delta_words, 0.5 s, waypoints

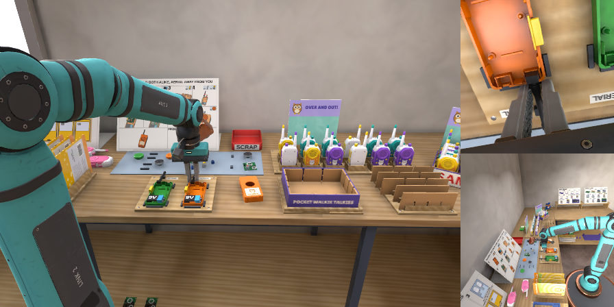R -129 500 852, 2 100 1, -100 2 3, 13. Base. Camera 523, -1 43 90, 100 2 0

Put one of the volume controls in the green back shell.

R right 2 up 30 away 10 tipaway 0 open 5 B500500500
